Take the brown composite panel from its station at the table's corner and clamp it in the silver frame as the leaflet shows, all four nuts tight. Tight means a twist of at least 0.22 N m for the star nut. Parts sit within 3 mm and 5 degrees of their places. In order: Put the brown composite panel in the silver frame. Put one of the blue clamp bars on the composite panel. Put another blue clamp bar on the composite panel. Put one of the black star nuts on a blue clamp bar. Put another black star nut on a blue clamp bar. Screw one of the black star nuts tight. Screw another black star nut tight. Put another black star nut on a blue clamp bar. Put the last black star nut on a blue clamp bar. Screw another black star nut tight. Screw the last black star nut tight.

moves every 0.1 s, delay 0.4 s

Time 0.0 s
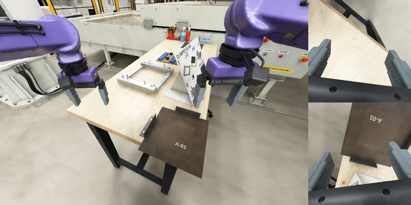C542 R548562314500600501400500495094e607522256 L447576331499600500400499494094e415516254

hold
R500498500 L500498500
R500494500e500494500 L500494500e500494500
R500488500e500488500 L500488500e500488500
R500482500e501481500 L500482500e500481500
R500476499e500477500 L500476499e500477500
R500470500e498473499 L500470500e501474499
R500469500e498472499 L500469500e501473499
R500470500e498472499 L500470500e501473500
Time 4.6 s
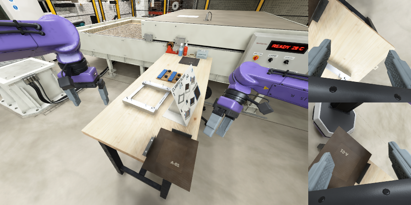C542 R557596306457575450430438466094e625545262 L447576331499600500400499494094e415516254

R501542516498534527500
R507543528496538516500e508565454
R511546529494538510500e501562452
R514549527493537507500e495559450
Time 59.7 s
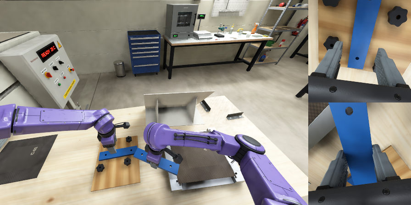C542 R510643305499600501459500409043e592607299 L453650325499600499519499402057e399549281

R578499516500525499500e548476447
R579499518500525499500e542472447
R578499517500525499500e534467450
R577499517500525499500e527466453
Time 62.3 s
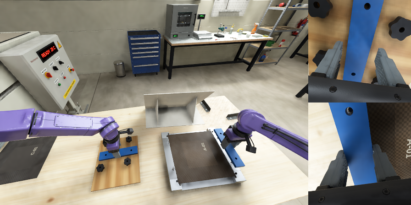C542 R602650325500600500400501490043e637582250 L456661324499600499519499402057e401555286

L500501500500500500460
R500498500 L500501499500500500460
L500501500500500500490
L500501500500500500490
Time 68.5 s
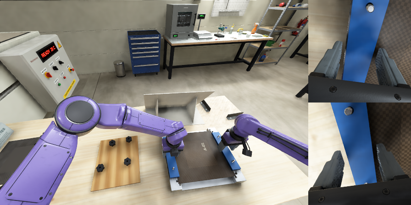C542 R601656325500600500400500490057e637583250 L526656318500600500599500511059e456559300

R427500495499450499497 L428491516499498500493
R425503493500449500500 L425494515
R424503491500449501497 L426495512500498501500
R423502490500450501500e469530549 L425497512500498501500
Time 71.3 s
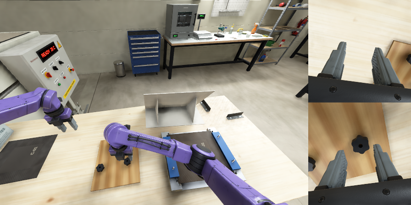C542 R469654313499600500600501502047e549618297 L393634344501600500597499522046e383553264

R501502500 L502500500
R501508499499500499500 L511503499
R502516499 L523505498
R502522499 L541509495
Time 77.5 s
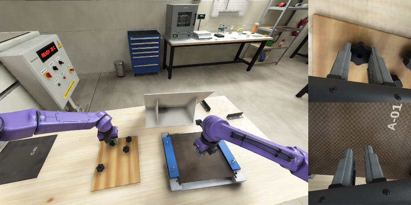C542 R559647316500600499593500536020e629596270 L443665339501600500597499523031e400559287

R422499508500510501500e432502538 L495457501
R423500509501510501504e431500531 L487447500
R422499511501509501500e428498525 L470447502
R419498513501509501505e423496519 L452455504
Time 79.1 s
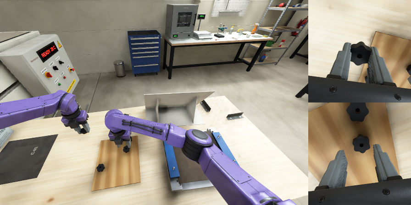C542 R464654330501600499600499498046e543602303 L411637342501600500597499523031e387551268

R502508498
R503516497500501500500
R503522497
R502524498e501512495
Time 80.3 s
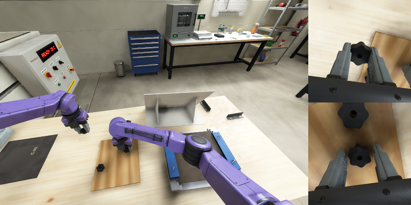C542 R465666329500600499600500497046e544608301 L411637342501600500597499523031e387551268

R500500499500500500462
hold
hold
hold
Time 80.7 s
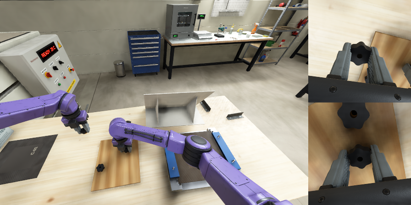C542 R465666329500600500600500497030e544608301 L411637342501600500597499523031e386551268

R501498500
R501488500
R502474500
R502458500e504482509
R502448501e503476510
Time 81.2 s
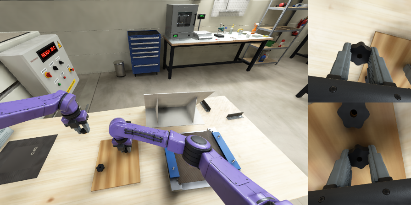C542 R465666329500600500600500497030e544608301 L411637342501600500597499523031e386551268

R502451501e501478508
R501461501e500480506
R500477500e499488503
hold
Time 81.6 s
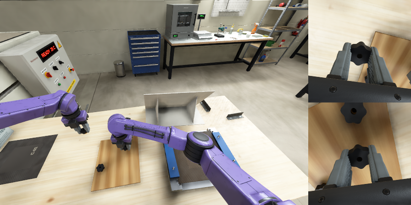C542 R466657329499600500600501497030e545605303 L411637342501600500597499523031e386551268

R500497500
hold
hold
hold
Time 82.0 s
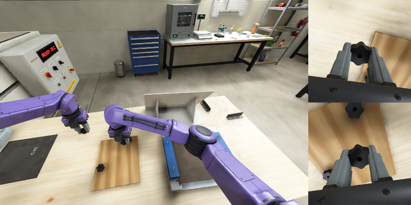C542 R466645329500600500600500497030e546598305 L411637342501600500597499523031e386551268

hold
R501500500
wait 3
R512500498500498500500 L511500496500497500500
R526499496500497500500 L525500491500493500500
R546500493500494500500e548509507 L546501483500487500500
R561500490500493500500e561510505 L562502478500483500500
R572499488500491500500e570509501 L571503475500480500500
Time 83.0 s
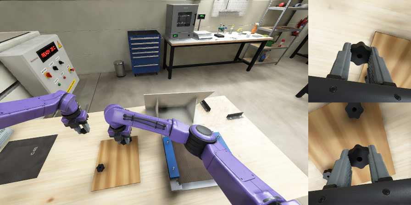C542 R466644329500600499600500497030e546598305 L411637342501600500597499523031e386551268

R576498486499491499500e574504496 L573503475500479499500
R577499486499491499500e574503489 L573504476500478499500
R577500486499491499500e574503482 L572505476500478499500
R578501488499491499500e573501475 L571505475500478499500
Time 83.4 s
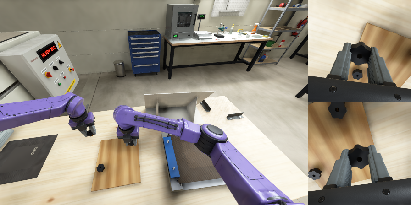C542 R479644327499600500600501503030e560600307 L424638338501600500594499535031e389549269

R579500489499490499500e570500468 L570504474500478499500
R579498489499491499500e567497462 L570503474500478499500
R578497489500491499500e565494455 L571502474499478499500
R577498489500491499500e562490449 L571502474499479499500
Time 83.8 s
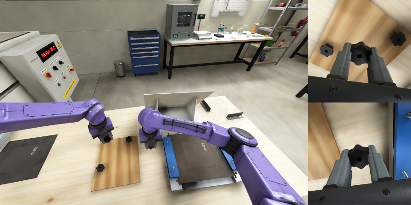C542 R504644323499600501599501514030e585602304 L448639329500600501582499558031e396545276

R577499489500490499500e558486443 L571500475500479499500
R578500488499490499500e553480438 L572500474500478499500
R578500488499491499500 L574500474500478499500
R578499488500491499500 L573502474500478499500
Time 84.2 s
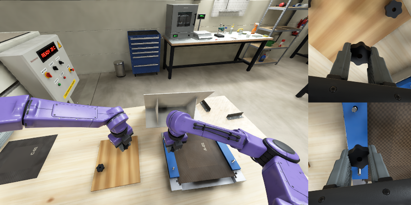C542 R531644319499600500597501524030e609602291 L472641321500600501564499577031e409543285

R577498488500491499500 L572504475500479499500
R577498489500490499500 L570505476500479499500e562508507
R576498490500491500500 L567505478500480499500
R574500490500491500500 L550510484500485499500
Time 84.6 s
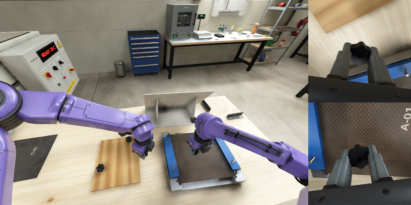C542 R557643315499600500594501535030e628596270 L496641312500600501542499591031e427543292

R568502490500492500500 L531516490500491499500
R549510492500494500500 L513514496
R529516496500496499500
R511514498
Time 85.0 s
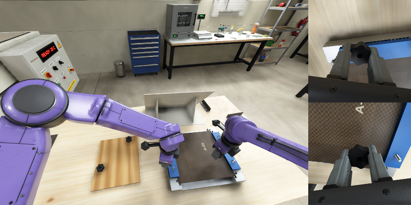C542 R584643311500600500589500545030e638578247 L520642303500600501518499598031e448545295

R504508499
hold
hold
hold
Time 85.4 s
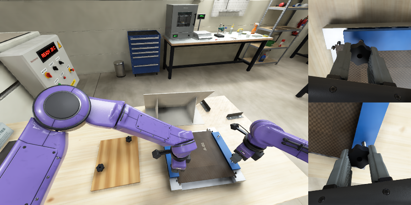C542 R603646308499600500585501552030e637569234 L528647300500600501510499599031e456549296

hold
hold
R499500501
hold
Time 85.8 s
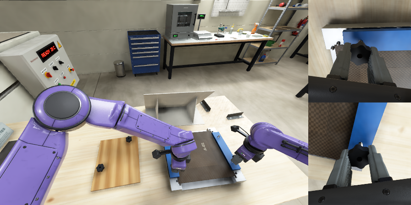C542 R604648308500600500585500553030e637569234 L528647300501600501510499599031e456549296

hold
R499499500
hold
hold
R501501501 L499502501
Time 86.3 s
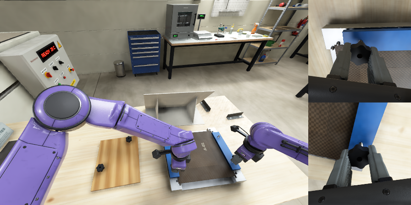C542 R604648308500600500585500553030e637569234 L528647301501600501510499599031e456549296

R503503501500500501500 L499504501
R503504501 L499506501
R502505500 L500506500
R500505500 L500506499
R499506500 L500506499
L500505499
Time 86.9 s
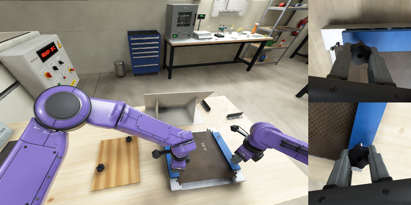C542 R604649308500600500585500553030e637569234 L528648301501600501510499599031e456549296

hold
hold
R500500500 L500500500
hold
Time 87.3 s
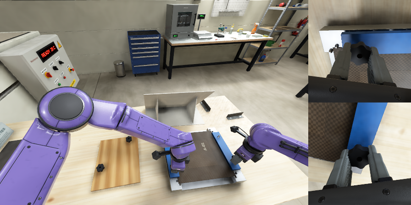C542 R604650308499600500585501553030e637570234 L528650301500600501510499599031e457550297

hold
R501503500 L500503500
R501506500 L500506500
R501509500 L500508500
R500509500500504500500 L500508501500503500500
R500506500499522500500 L500506501500521500500
R500503500499542499500 L500503500500542500500
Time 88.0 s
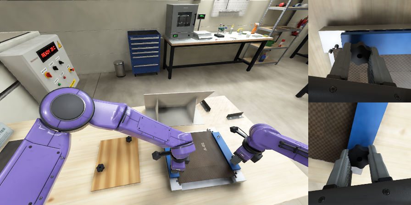C542 R604651308499600500585501553030e638570235 L528650301500600501510499599031e457551297

R500502500499558500500 L500503500500558500500e499502501
R500503500500563500500 L500503499500564500500
R500503500499565500500 L500503499500565500500
R500503500499565500500 L500503500500566500500
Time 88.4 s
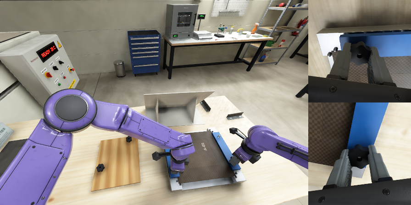C542 R605654309499600500588501547030e638571236 L528653301500600501516499599031e458552297

R500503500499566500500e500497503 L500503499500566500500
R500502500500566501500 L500503499500566500500
R501502500500566501500 L499503499500565500500
R501502500500565501500 L499503499500565500500
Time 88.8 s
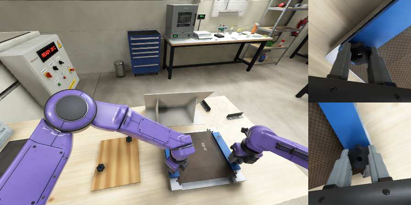C542 R605654308499600500598501478030e638571236 L528653301501600501577499564031e458553298

R501502500500565501500 L499503499500566500500e500501500
R501502500500565501500 L499503499500566500500
R501502500500566501500 L499503500500566500500
R501502500500566501500e499497503 L498503500500566500500
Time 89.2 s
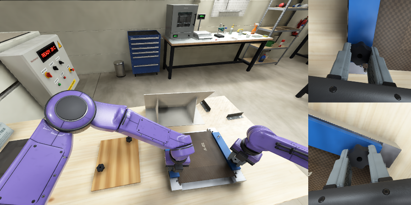C542 R604654308500600501554501416030e638570236 L529653300501600500600499492031e457554298

R501502501500566501500 L499503500500566500500
R501502501500565501500 L499503500500565500500
R501502500500565501500 L499503500500565500500
R501502500500565501500 L499503500500565500500
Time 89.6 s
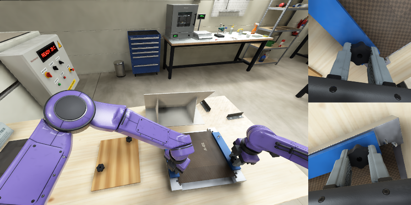C542 R604654308500600501480501402030e638570237 L528653300501600499565499424031e456554298

R501503500501566501500 L500503501500566500500e502501500
R501503500501566500500 L500503501501566500500
R501502500500566500500e500495500 L500503501501566500500
R501502500500566500500 L499504501501565500500
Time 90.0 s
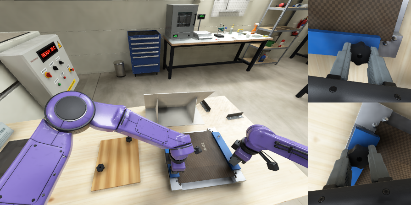C542 R604654308501600500417501444030e638570238 L528653300500600499494499400031e455555299

R501502499501566500500 L500504501501565500500
R501502499501565500500 L500503501501566500500
R501502499500565500500 L500503501500566500500
R501502499500565500500e499495500 L500503501500566500500e501500500
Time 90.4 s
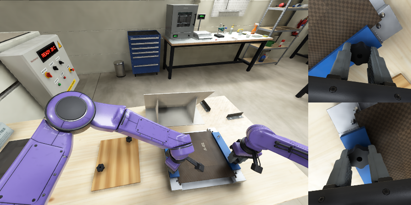C542 R604654309501600500402501519030e638570238 L528653300499600500425499434031e456555299

R501502499500566500500 L500503501500565500500
R501502499500563500500 L500503501501563500500
R500502499500551500500 L499503500500551500500
R500502499500536500516 L499503500500536500516
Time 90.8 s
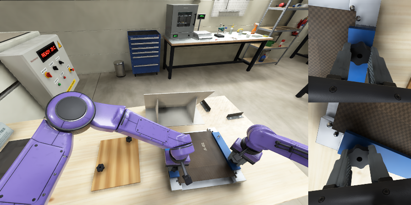C542 R604654309501600500443501582030e638568238 L528653300499600500400499505031e455556299

R500502499500520500500 L499503499500520500500
R499501500500506500500 L499502499500506499500
R499500500501481500500 L500500499500482500500
R499499500501457500500e500498499 L500500500500457500500
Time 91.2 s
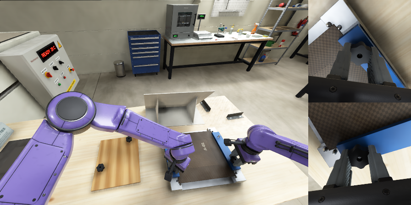C542 R604654309500600499513501599030e637567238 L528653301500600501429499571031e456555299

R499500500500441500500 L500500500500440500500
R500500500500435499500 L500500501500434500500e501497499
R499500501500433500500 L500500501500433500500
R499500501500433500500 L500501500500433500500
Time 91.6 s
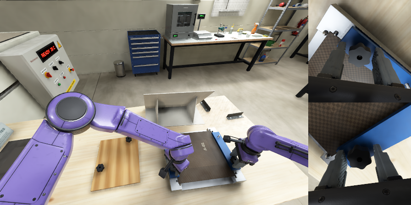C542 R604654309500600499524501597046e637567238 L527653300500600501438499578047e455556299

R500500500500433500500 L500500500501433500500
R500501500500433500500 L499500500500433500500
R500500500500432500500e500499499 L499499500500433500500e500497499
R500500500500432500500 L499500500500433499500
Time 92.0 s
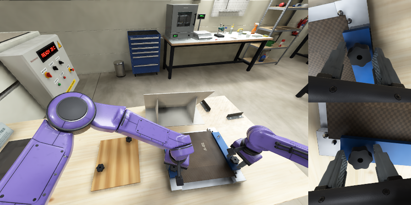C542 R604654308501600500453500588046e637568237 L527654300499600500401499516047e455556299

R500500499500433499500 L500500500500433500500
R500500499501433500500 L500500500500433500500
R499500500501433500500 L500500500500433500500
R500500500500433500500 L500500500500433500500e501497499
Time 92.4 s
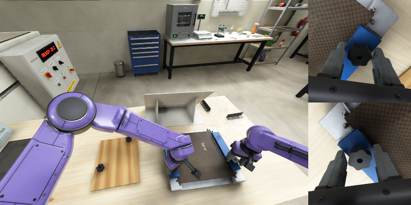C542 R603654308500600500404500527046e637569237 L527654300499600500420499440047e455556299

R500500500500433499500 L499500499500433500500
R500500499500433499500 L499500500500432500500
R500500500500433500500e500499500 L499500499500432500500
R499500500500433500500 L500499500500433500500
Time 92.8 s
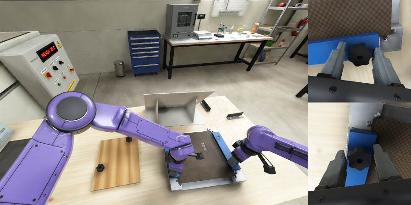C542 R604654308500600501414500449046e637569237 L528654300499600499488499401047e455555299

R500500500500433500500 L500499500500433500500
R500500500500433500500 L501499500500433500500e503497498
R501499500500433500500 L501500500500433500500
R500499500500433500500 L501500499500433500500
